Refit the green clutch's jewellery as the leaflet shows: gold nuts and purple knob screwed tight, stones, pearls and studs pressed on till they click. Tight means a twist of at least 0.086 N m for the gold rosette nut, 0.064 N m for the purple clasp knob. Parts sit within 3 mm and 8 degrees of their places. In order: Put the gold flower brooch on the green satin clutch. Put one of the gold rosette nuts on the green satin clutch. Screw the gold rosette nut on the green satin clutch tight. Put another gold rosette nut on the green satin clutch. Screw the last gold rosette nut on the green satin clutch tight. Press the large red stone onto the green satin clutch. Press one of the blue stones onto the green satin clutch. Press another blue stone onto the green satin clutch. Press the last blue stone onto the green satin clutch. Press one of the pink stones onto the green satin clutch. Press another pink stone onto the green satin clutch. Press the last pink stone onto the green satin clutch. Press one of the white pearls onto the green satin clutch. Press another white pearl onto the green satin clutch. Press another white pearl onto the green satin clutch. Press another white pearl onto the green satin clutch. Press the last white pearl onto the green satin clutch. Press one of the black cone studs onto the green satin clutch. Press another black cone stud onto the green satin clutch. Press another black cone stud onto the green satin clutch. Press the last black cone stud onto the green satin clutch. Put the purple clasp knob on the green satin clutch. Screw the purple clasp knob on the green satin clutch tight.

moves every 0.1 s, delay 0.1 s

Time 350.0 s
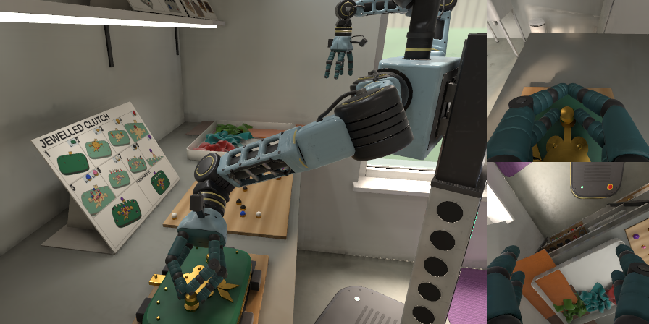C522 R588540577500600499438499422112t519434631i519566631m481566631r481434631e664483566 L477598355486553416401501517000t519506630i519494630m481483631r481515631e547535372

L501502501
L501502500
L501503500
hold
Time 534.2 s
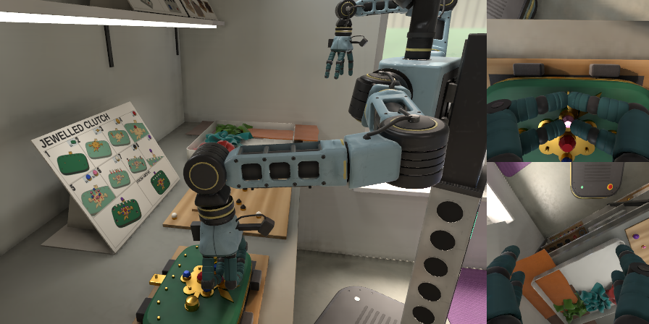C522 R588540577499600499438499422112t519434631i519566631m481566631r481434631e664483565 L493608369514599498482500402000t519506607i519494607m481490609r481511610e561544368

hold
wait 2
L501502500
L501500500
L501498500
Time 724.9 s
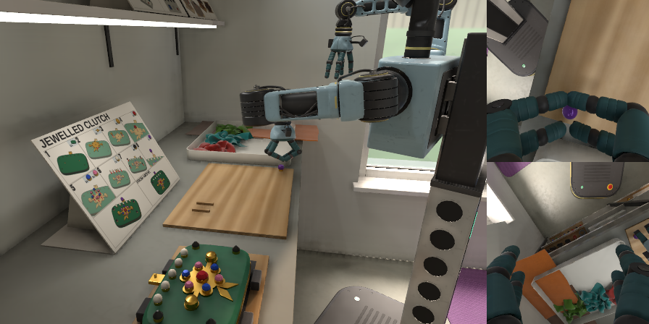C522 R589540578499600499438499422112t519434631i519566631m481566631r481434631e664483566 L533610523503598479400501492000t519505609i519493609m481491607r481509607e508548461

hold
hold
L500499499500501500500
hold
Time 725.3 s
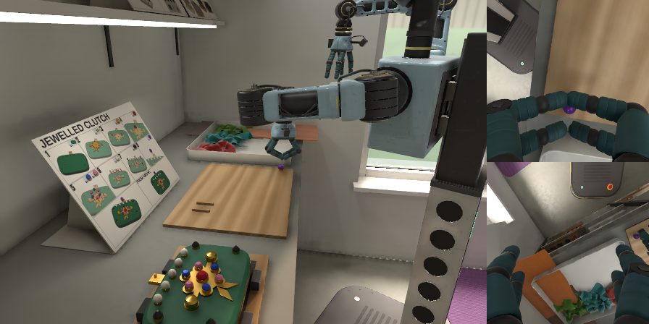C522 R589540578499600499438499422112t519434631i519566631m481566631r481434631e664483566 L532608523501599485400501500000t519505609i519493609m481492607r481509606e507547458

hold
Lt500499501i500503501m500499503r500502503
L501500499t500509512i500491513m500487515r500513515
Lt500531523i500467524m500466525r500534525
Lt500550520i500448520m500451521r500549521
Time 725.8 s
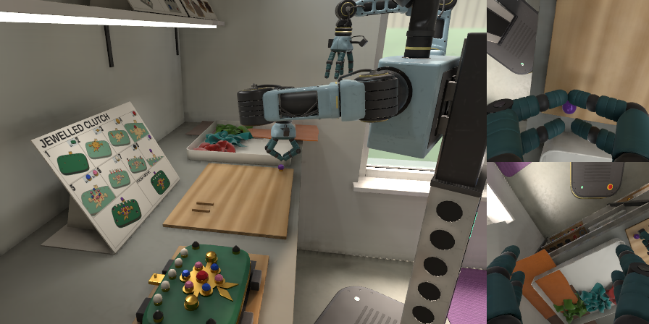C522 R589540578500600499438499422112t519434631i519566631m481566631r481434631e664483566 L532608523501599485400501501004t519510617i519490616m481486615r481515615e507547458

Lt500550509i500451510m500455511r500545511
Lm500473502r500527502
Li500484498m500487499r500513499
Lm500494499r500506499
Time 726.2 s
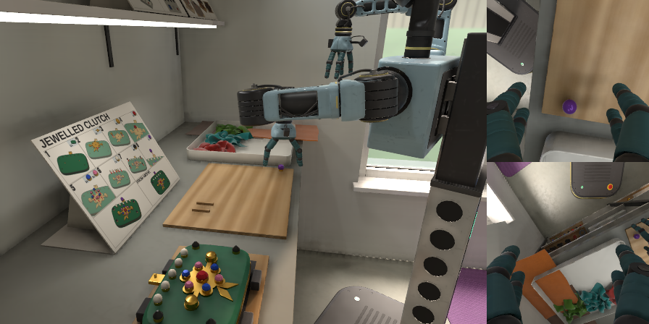C522 R589540578500600499438499422112t519434631i519566631m481566631r481434631e664483566 L532608523501599485400501501108t519564632i519439632m481439632r481562632e507547459

Lm500496499
L500501499t500489500i500511499m500510499r500490499
L499502499
L498505498t500489499i500510499m500510499r500490499
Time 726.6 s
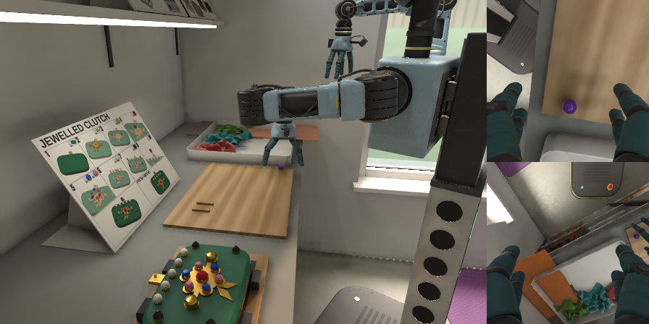C522 R589540578500600499438499422112t519434631i519566631m481566631r481434631e664483566 L532609523501599485400501501103t519560632i519440632m481440632r481561632e507547459

L498508498t500490499i500510499m500510499r500490499
L498510499t500489500i500512500m500511500r500488500
L499511499t500488500i500512500m500512500r500488500
L499510500t500488500i500512500m500512500r500488500
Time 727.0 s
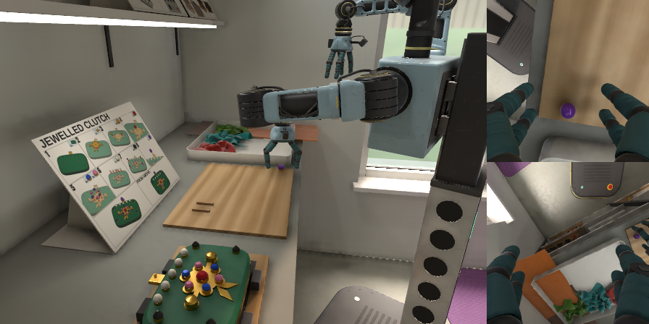C522 R589540578500600499438499422112t519434631i519566631m481566631r481434631e664483566 L532611522501599485400501501076t519546631i519453631m481453631r481547631e507548458

L500508499t500488500i500512500m500512500r500488500
L500506499t500488500i500512500m500512500r500488500
Lt500489500i500512500m500512500r500488500
Lt500495500i500506500m500510500r500490500
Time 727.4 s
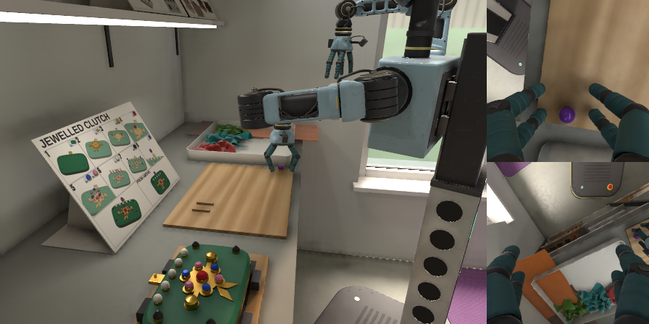C522 R589540578500600499438499422112t519434631i519566631m481566631r481434631e664483566 L531614522501599485400501501048t519531631i519467631m481466631r481534631e507549458

Lt500496500i500505500m500505500r500495500
Lt500499500i500502500
Lt500495499i500508499m500506499r500494499
Lt500495500i500505500m500506500r500495500
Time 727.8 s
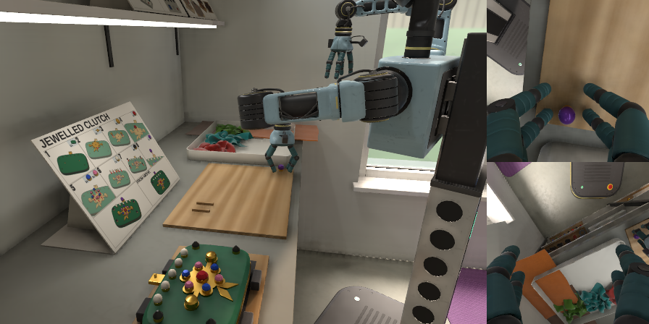C522 R589540578500600499438499422112t519434631i519566631m481566631r481434631e664483566 L531614522501599485400501501037t519526631i519472631m481473631r481527631e507549458

Lt500495500i500505500r500495500
L501499500t500496500i500505500m500505500r500496500
Lt500495500i500505500m500505500r500495500
Lt500495500i500505500m500505500r500495500
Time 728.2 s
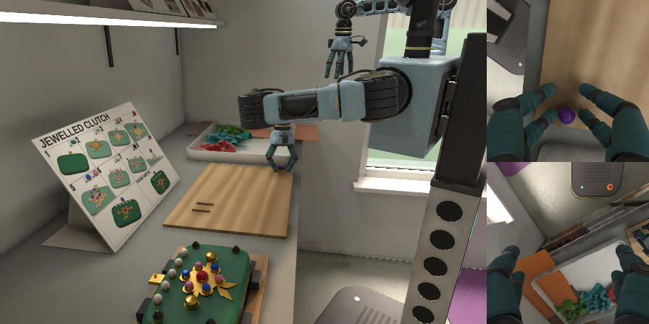C522 R589540578500600499438499422112t519434631i519566631m481566631r481434631e664483566 L531614523501599485400501501025t519520631i519479631m481479631r481521631e507549458

Lt500496500i500505500m500505500r500495500
Lt500495500i500505500m500505500r500495500
Lt500495500i500505500m500500499r500501500
Lt500496500i500505500m500500499
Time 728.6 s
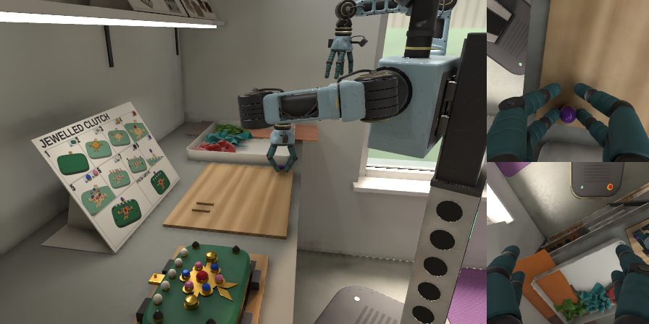C522 R589540578500600499438499422112t519434631i519566631m481566631r481434631e664483566 L532614523501599485400501501013t519514631i519485631m481483632r481518632e507549459

Lt500495500i500505500r500500499
Lt500495500i500505500
Lt500495500i500505500
Lt500495500i500505500m500500501
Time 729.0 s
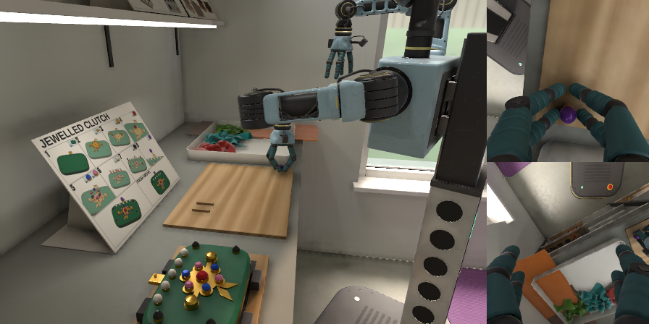C522 R589540578500600499438499422112t519434631i519566631m481566631r481434631e664483566 L532614523501599485400501501001t519508631i519490631m481482631r481519631e507549459

Li500505500m500500501r500500501
Lt500498499i500504498m500505499r500495499
Lt500495497i500509495m500510496r500490497
Lm500510496
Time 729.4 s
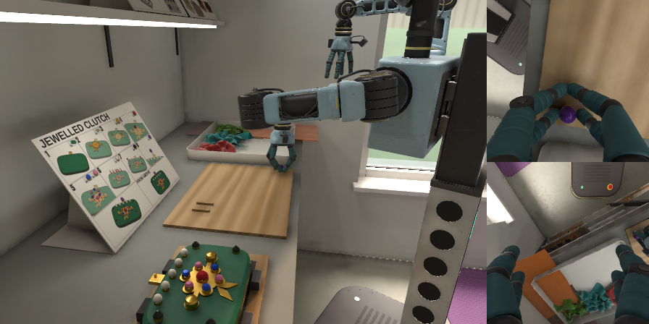C522 R589540578500600499438499422112t519434631i519566631m481566631r481434631e664483566 L532614523501599485400501501000t519506631i519493631m481483631r481518631e507549459

Lt500493497i500510495m500511496r500489496
hold
L500499499i500509496
L501497499
L501494499
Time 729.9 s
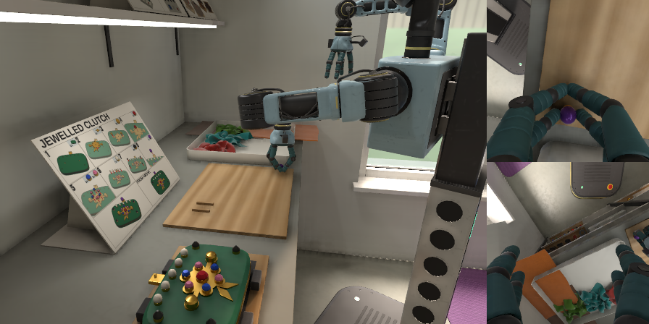C522 R589540578500600499438499422112t519434631i519566631m481566631r481434631e664483566 L532614523501599485400501501000t519505631i519494630m481484631r481517631e507549459

L501491499
L500490498
hold
hold
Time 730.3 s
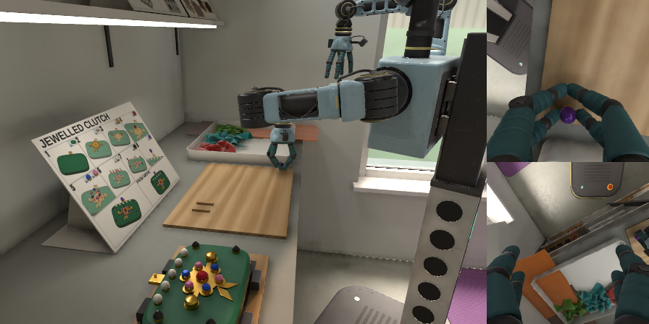C522 R589540578500600499438499422112t519434631i519566631m481566631r481434631e664483566 L532612523501599485400501501000t519505631i519493631m481484631r481517631e507548458

hold
hold
L500496498
L499492495
L496488489
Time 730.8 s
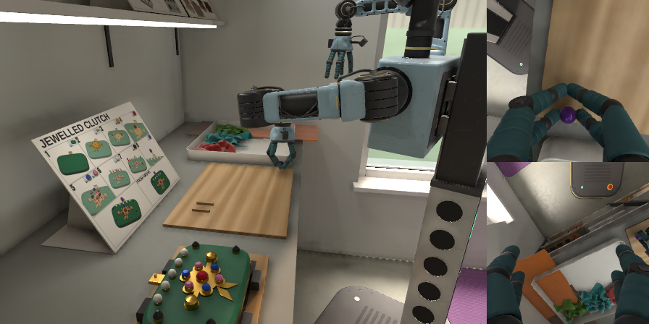C522 R589540578500600499438499422112t519434631i519566631m481566631r481434631e664483566 L532611522501599485400501501000t519505631i519493631m481484631r481517631e507548458

L493486483
L489487475
L486487468500502500500
L481488460500504500500
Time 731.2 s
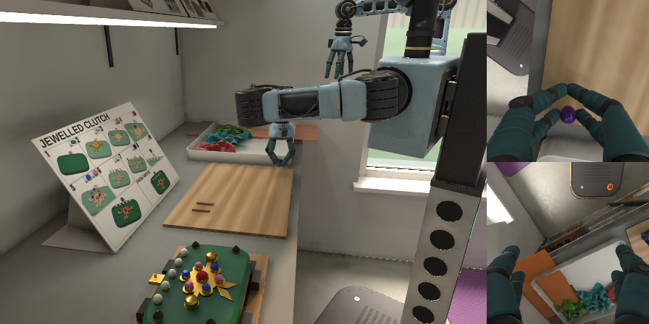C522 R589540578499600499438499422112t519434631i519566631m481566631r481434631e664483566 L530607518500599486400501501000t519505631i519493631m481484631r481517631e505546453

L478487455500506500500
L476488452500507500500
L477489451499507500500
L476490451499508500500
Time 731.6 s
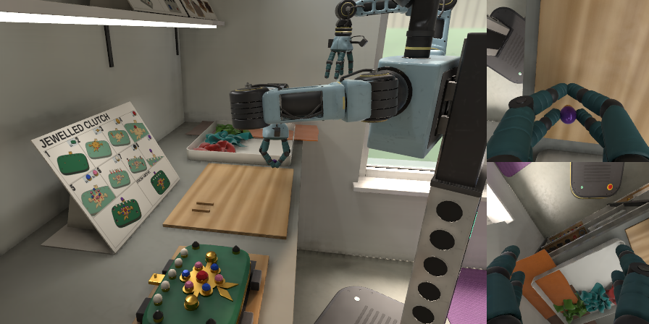C522 R588540578499600499438499422112t519434631i519566631m481566631r481434631e664483566 L523603505500599486400500506000t519505631i519493631m481484631r481517631e503544438

L475491452499508500500
L475491451499508500500r500490497
L476492451499507500500
L476492450499507500500
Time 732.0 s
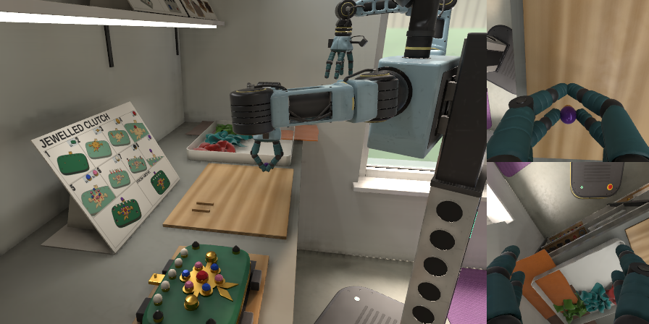C522 R588540578500600499438499422112t519434631i519566631m481566631r481434631e664483566 L515600489498599486401501515000t519505631i519493631m481484631r481517631e504542421

L476493451499508500500
L476493451499508500500
L476494452499508500500
L475494452499507500500
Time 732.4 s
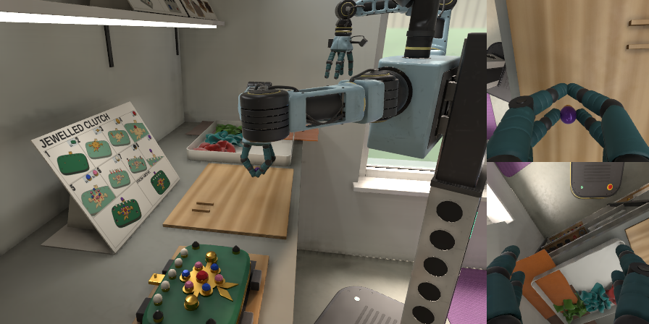C522 R588540578500600499438499422112t519434631i519566631m481566631r481434631e664483566 L507598474498599486403501523000t519505631i519493631m481484631r481517631e510540404

L475493452499507500500
L475493452499507501500
L476494452499508501500
L477496451499508501500e530499470
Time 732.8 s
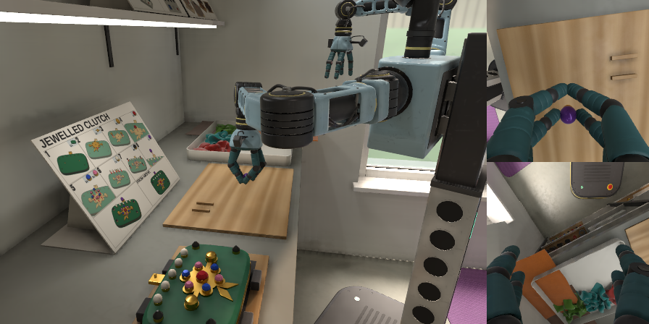C522 R588540578500600499438499422112t519434631i519566631m481566631r481434631e664483566 L498596458497599486405501531000t519505631i519493631m481484631r481517631e519538391

L477496451500508500500e529501473
L476496452500508500500e528501477
L476495453500507500500e526500480
Re499500500 L477495453499507501500e524500483
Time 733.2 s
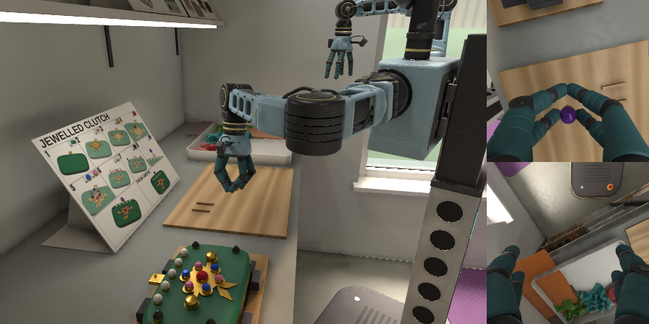C522 R588540578500600499438499422112t519434631i519566631m481566631r481434631e664484565 L491595442495599487408501540000t519505631i519493631m481484631r481517631e529538382

L478495452499507501500
L477495451499508501500
L475496450499508501500
L475496450499508501500
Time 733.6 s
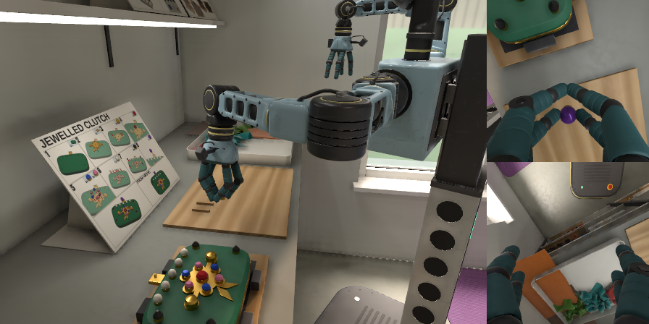C522 R588540578500600499438499422112t519434631i519566631m481566631r481434631e664484565 L483593427494599487412501547000t519505631i519493631m481484631r481517631e537537376

L476497451500507500500
L477497451500507500500e509501495
L476497452500507501500e507503496
L476497452499508501500
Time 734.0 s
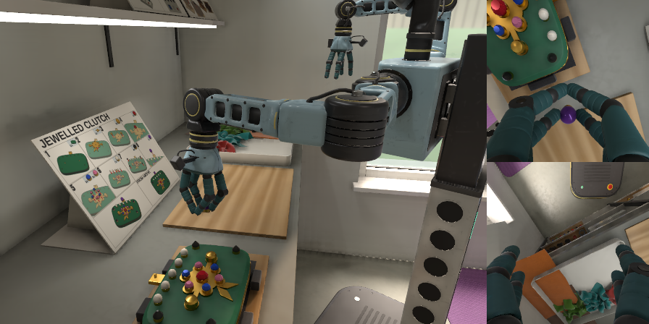C522 R588540577500600499438499422112t519434631i519566631m481566631r481434631e664484565 L474592411494599488416501555000t519505631i519493631m481484631r481517631e541537374

L475497452499508501500
L476499452499508501500
L476501452499507501500
L477503452499507501500
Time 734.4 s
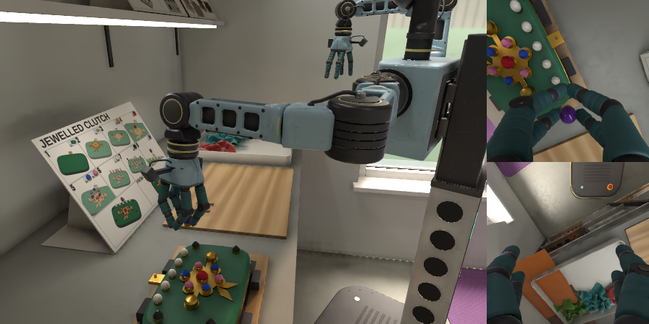C522 R588540577500600499438499422112t519434631i519566631m481566631r481434631e664484566 L466592395493599489421501562000t519505631i519493631m481484631r481517631e542537374

L478505453499507501500
L480508458499507501500
L483511464499505501500
L488516475
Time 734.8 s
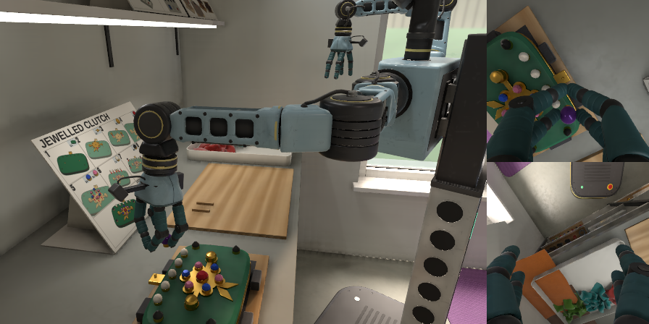C522 R588540577500600499438499422112t519434631i519566631m481566631r481434631e664484566 L459594380492599489427501568000t519505631i519493631m481484631r481517631e539537375

L492519483
L496519492
L498516497
L500510499500500501500
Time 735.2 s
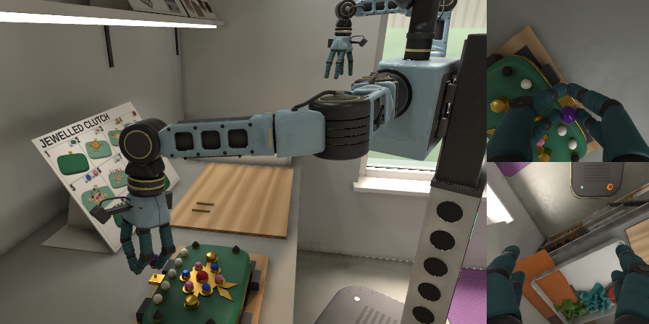C522 R588540577500600499438499422112t519434631i519566631m481566631r481434631e664484566 L455600373491599489428501570000t519505631i519493631m481484631r481517631e536537377

hold
hold
hold
hold
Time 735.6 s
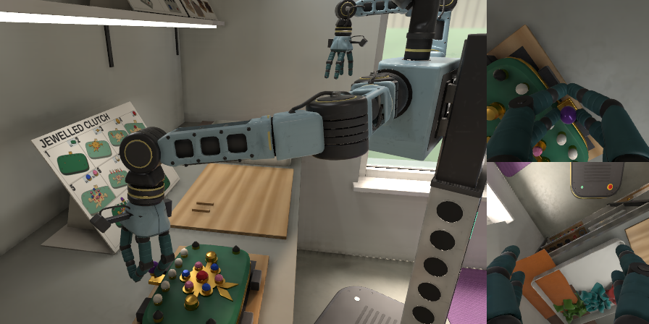C522 R588540577500600499438499422112t519434631i519566631m481566631r481434631e664484565 L455602372490599489428501570000t519505631i519493631m481484631r481517631e536537377

hold
L501499501
L502498502
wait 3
L501500501
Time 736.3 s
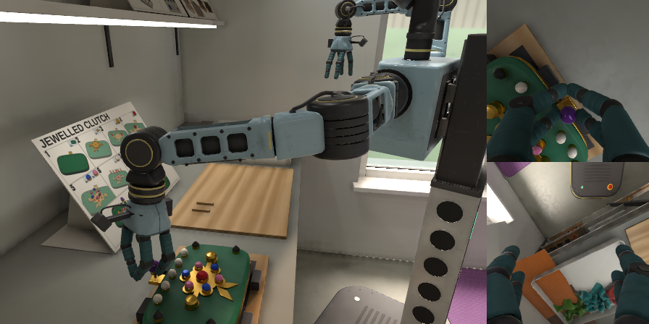C522 R588540577500600499438499422112t519434631i519566631m481566631r481434631e664484566 L455602373490599489428501570000t519505631i519493631m481484631r481517631e536537377

L501501501
L502503501
L502504500
L502504500
L501504500
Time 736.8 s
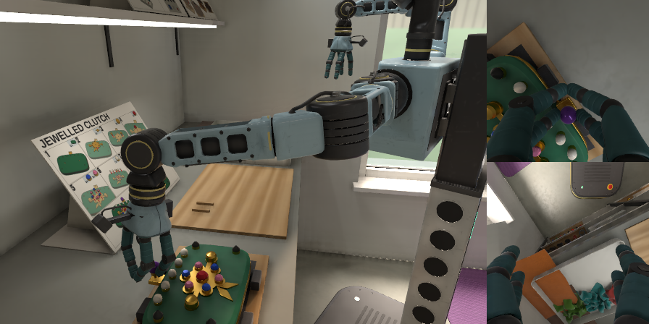C522 R588540577500600499438499422112t519434631i519566631m481566631r481434631e664484566 L455603373491599489428501570000t519505631i519493631m481484631r481517631e536537377

L501503501
hold
hold
hold
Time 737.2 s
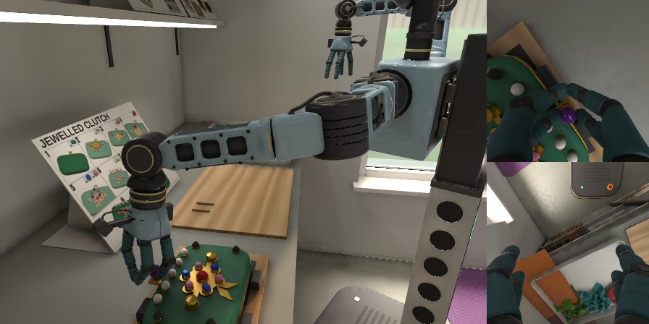C522 R588540577500600499438499422112t519434631i519566631m481566631r481434631e664484566 L455605373490599489428501570000t519505631i519493631m481484631r481517631e536537377

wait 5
L501500501t500493497i500511495m500512496r500488496
L501500501500502500500t500491496i500515493m500516494r500484494
L500500501500508500500t500490495i500516492
Re500499500 L500500502500516500500m500517493e501504499
L499500504500528500500
L499500505500538500500
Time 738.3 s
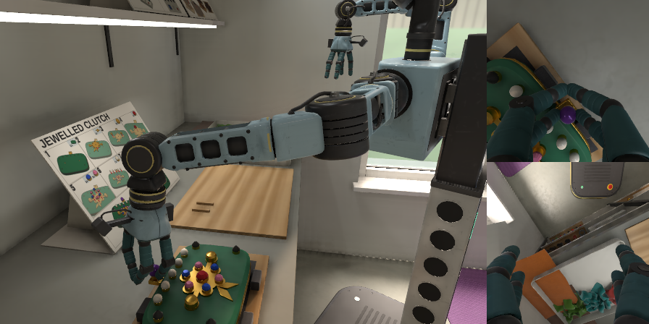C522 R588540577500600499438499422112t519434631i519566631m481566631r481434631e664484566 L455605373490599490433501575000t519505630i519494631m481484631r481516631e536538377

L499500506500544500500
L499500507500547501500
L500500507500548501500
L501500507500549501500
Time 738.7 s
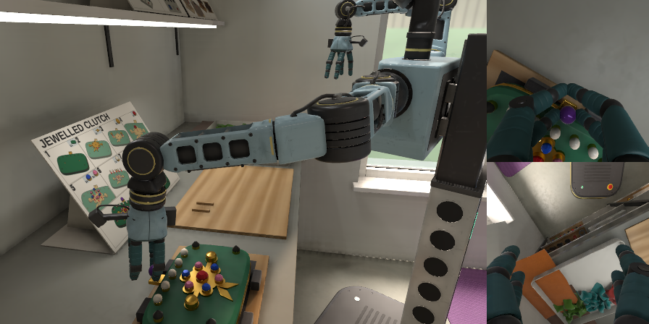C522 R588540577500600499438499422112t519434631i519566631m481566631r481434631e664483566 L454605375487599495472501596000t519505630i519494631m481484631r481516631e536538377

L502500507500549500500
Re500499500 L503500507500548500500e500504500
L504500506500548500500
L505500506500548500500
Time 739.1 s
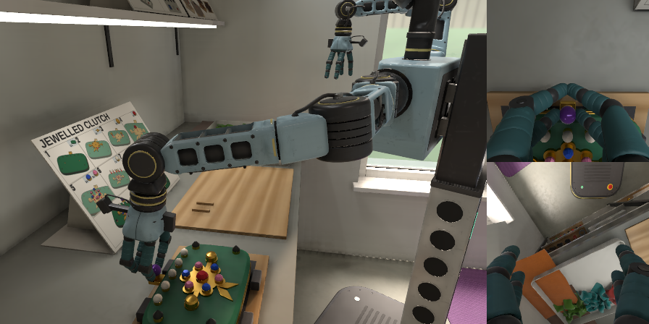C522 R588540577500600499438499422112t519434631i519566631m481566631r481434631e664483566 L454605377486599503525501597000t519505630i519494631m481484631r481516631e537538376

L506500505500548500500
L506500505500547500500
L506500503501541500500
L505500502501533500500
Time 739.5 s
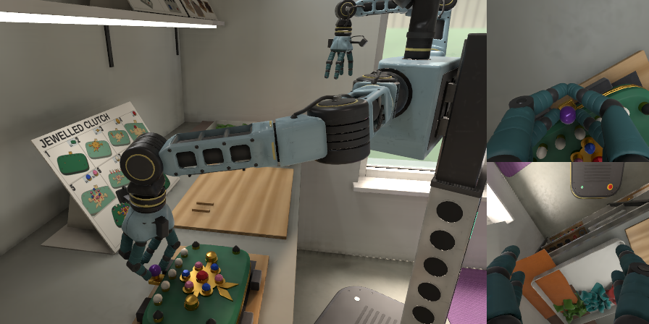C522 R588540577500600499438499422112t519434631i519566631m481566631r481434631e664483566 L455605379489599509571501570000t519505630i519494631m481484631r481516631e536539377

L504500501501520500500
L503500501500510500500
hold
hold
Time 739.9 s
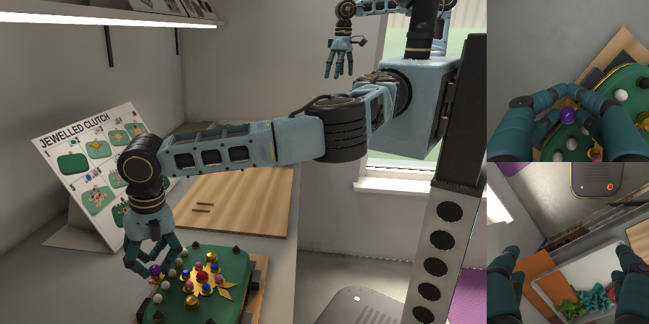C522 R588540578500600499438499422112t519434631i519566631m481566631r481434631e664483566 L456605380493599513588501547000t519505630i519494631m481484631r481516631e535539377

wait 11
Lt500492496i500514493m500516494
Lt500500499i500504497m500509497r500492497
Lt500512501i500491500m500499500r500501500
Lt500517500i500485500m500495500r500506500
Li500485501m500495500r500506500
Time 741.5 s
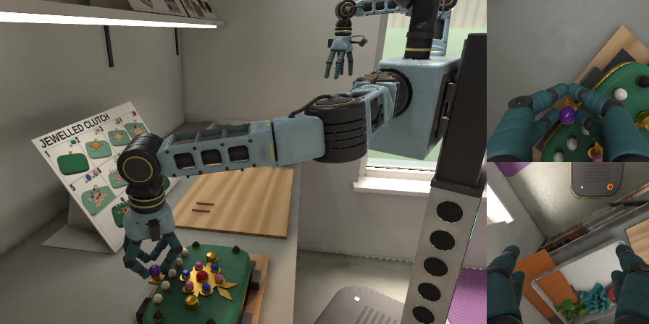C522 R588540577500600499438499422112t519434631i519566631m481566631r481434631e664483566 L456605380493599513589501546000t519508630i519493630m481483631r481517631e535539377

Lt500508500m500495500r500505500
Lm500498500
Lr500504501
L501498499500496500500r500505501
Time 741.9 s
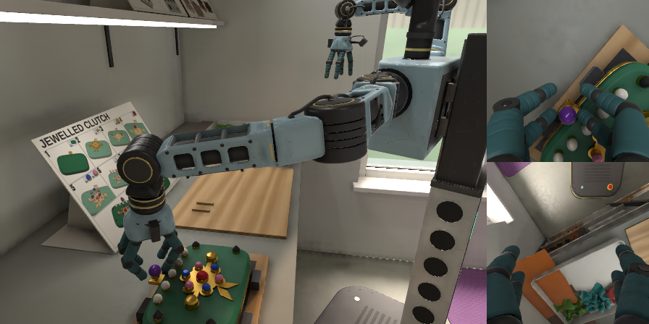C522 R588540577500600499438499422112t519434631i519566631m481566631r481434631e664483566 L456605380493599513589500547027t519522631i519479631m481477631r481520630e535539377

L500498498500486500500
L498498497500472500500
L497497496500455500500r500505501e505502498
L496497495500442500500r500504501
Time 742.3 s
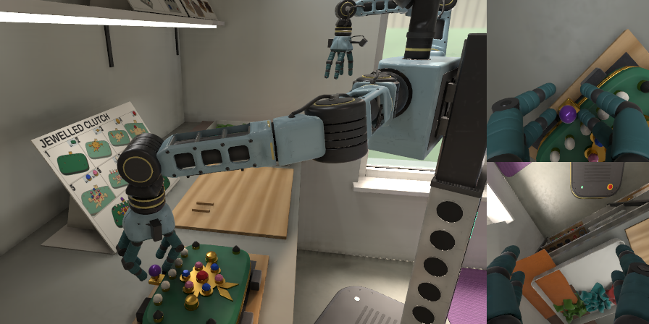C522 R588540577500600499438499422112t519434631i519566631m481566631r481434631e664483566 L455605379492599512582500557028t519522631i519478631m481477631r481522631e535538377

L496497492500434501500r500500501
L498498491499431501500r500498500
L499498491499431501500r500497500
Re500499500 L501499491500431500500e499500501
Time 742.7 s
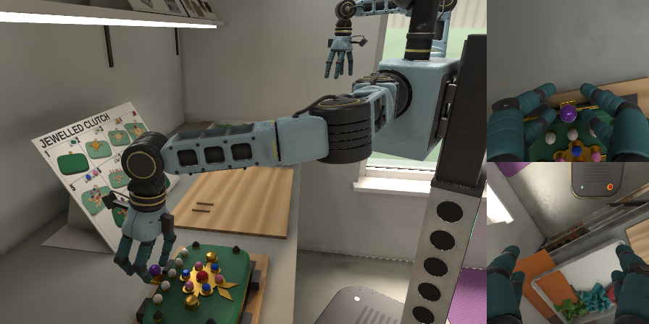C522 R588540577500600499438499422112t519434631i519566631m481566631r481434631e664484565 L454604377486599503528501596028t519522631i519478631m481477631r481524632e537538376

L502499491500430500500e497501502
L503499492500434500500
L505500494500444500500
L505499496499459501500
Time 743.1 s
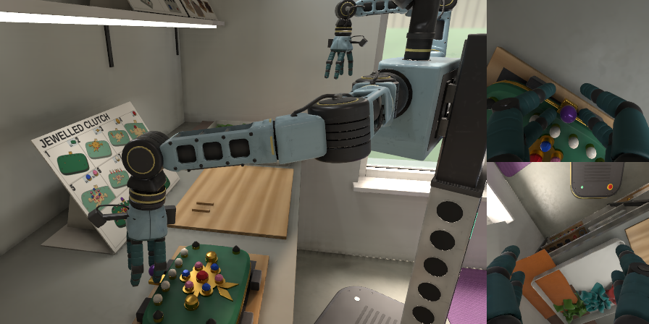C522 R588540577500600499438499422112t519434631i519566631m481566631r481434631e664484565 L454604374488599493453501588028t519522631i519478631m481477631r481522631e536538377

L504499498499476501500
hold
L502499500500496500500
hold
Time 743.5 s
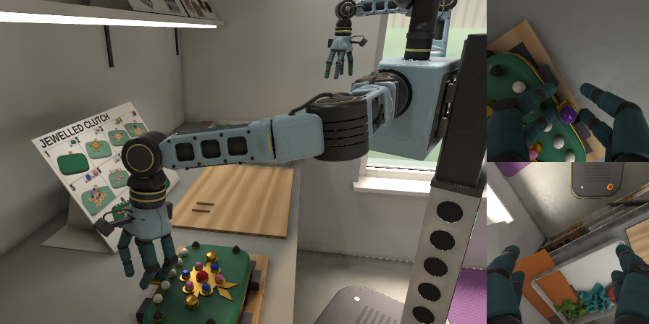C522 R588540577500600499438499422112t519434631i519566631m481566631r481434631e664484565 L455604373491599488424501566028t519522631i519478631m481477631r481522631e536538377

hold
Lt500497500i500503500m500503500r500496500
L501498500t500495500i500505500m500505500r500494500
Lm500505500r500494500
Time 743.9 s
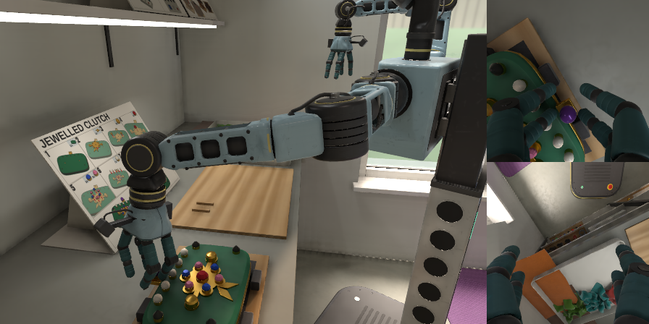C522 R588540577500600499438499422112t519434631i519566631m481566631r481434631e664484565 L455604373491599488424501565026t519521631i519479631m481479631r481521631e536538377

Lt500495500i500505500m500505500r500494500
Lt500495500i500505500m500505500r500499499
Lt500495500i500505500m500500499
Lt500495500i500505500m500500499
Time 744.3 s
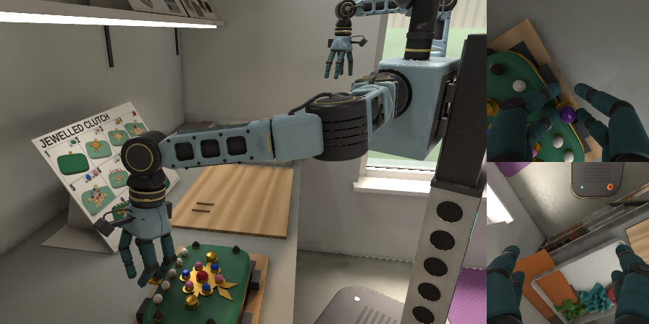C522 R588540577500600499438499422112t519434631i519566631m481566631r481434631e664484565 L455604373491599489424501565013t519515631i519485631m481482632r481518632e536538377

L501499501500501500500t500495500i500505500
L501499501500507500500t500495500i500505500r500499500
L501499502500515500500t500495500i500505500m500499500
L500499503500526500500t500495500i500505500
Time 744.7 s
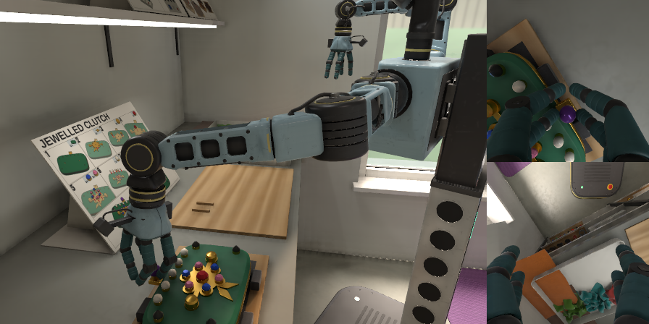C522 R588540577500600499438499422112t519434631i519566631m481566631r481434631e664484565 L455604373491599489426501567002t519508631i519490631m481481631r481518631e536538377

L499499504500536500500i500505500
L498499505500542500500t500498499i500504498m500504499r500494498
Re500499500 L498499505500544500500t500495497i500509495m500510497r500489496e502503499
L499499505500545501500t500491495i500514492m500516495r500483494e502504499
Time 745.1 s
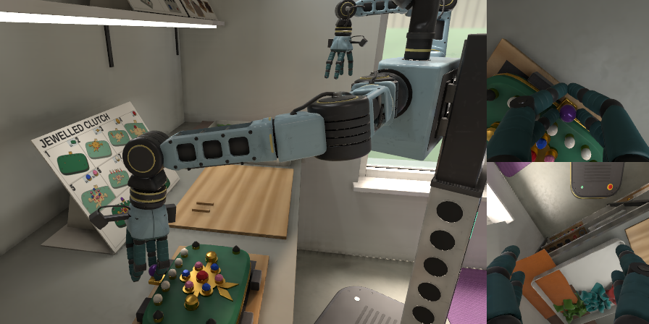C522 R588540577500600499438499422112t519434631i519566631m481566631r481434631e664484565 L454604374488599493457501590000t519506631i519493631m481482631r481517631e536538377

L500498506501545501500t500491495i500514492m500515494r500483493
L501498507501545500500r500484494
L502499507500545500500
L503499507500545500500
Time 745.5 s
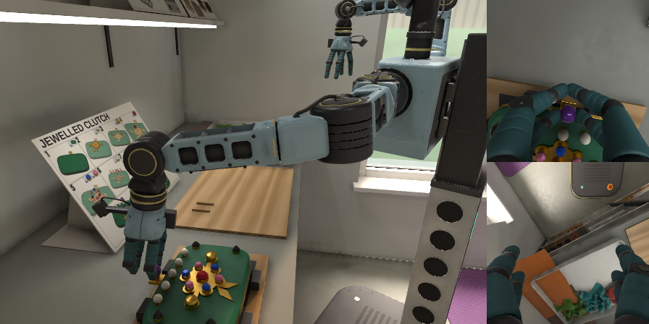C522 R588540577500600499438499422112t519434631i519566631m481566631r481434631e664483566 L453604376486599500506500600000t519505630i519494630m481484630r481517631e537538376

L503499506500545500500
L504499505500545500500
L505499505500545500500
L506498505500545500500e497504503
